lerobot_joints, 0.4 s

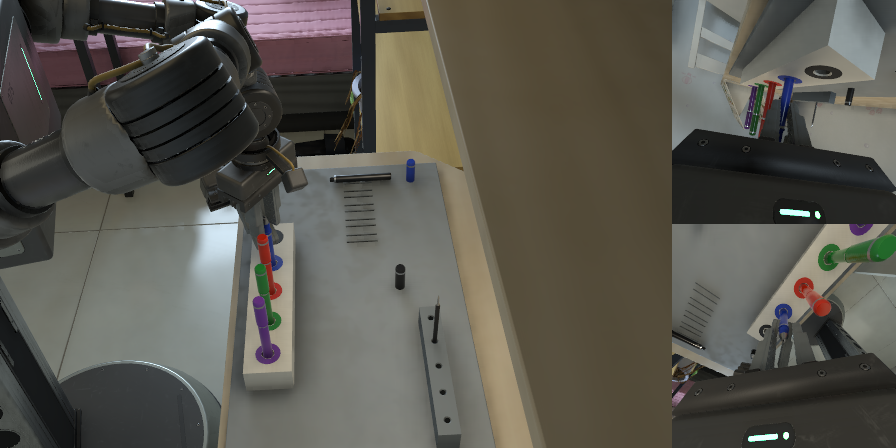R joints 125 29 -115 126 -66 21 55, 429 -196 1035, -1 1 -100, -76 -65 0, 24. L joints 70 9 -80 114 -39 -32 89, 427 -185 994, 20 -85 -48, 97 23 0, 11. Torso joints 720. Base. Camera 382 -942 1742, 14 70 -70, 97 -24 -4
{"right_j1.pos": 124.6, "right_j2.pos": 28.8, "right_j3.pos": -114.6, "right_j4.pos": 126.2, "right_j5.pos": -66.4, "right_j6.pos": 20.6, "right_j7.pos": 54.5, "right_grip.pos": 22, "left_j1.pos": 69.9, "left_j2.pos": 8.6, "left_j3.pos": -80.4, "left_j4.pos": 113.7, "left_j5.pos": -38.7, "left_j6.pos": -32.2, "left_j7.pos": 89.1, "left_grip.pos": 10, "t1.pos": 720.5, "forward.pos": 0.0, "left.pos": 0.0, "turn_left.pos": 0.0}

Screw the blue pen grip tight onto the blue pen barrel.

{"right_j1.pos": 125.5, "right_j2.pos": 28.3, "right_j3.pos": -116.0, "right_j4.pos": 126.2, "right_j5.pos": -65.1, "right_j6.pos": 20.6, "right_j7.pos": -3.6, "right_grip.pos": 22, "left_j1.pos": 69.8, "left_j2.pos": 8.6, "left_j3.pos": -80.4, "left_j4.pos": 113.6, "left_j5.pos": -38.7, "left_j6.pos": -32.2, "left_j7.pos": 89.0, "left_grip.pos": 0, "t1.pos": 721.0, "forward.pos": 0.1, "left.pos": 0.0, "turn_left.pos": 0.0}
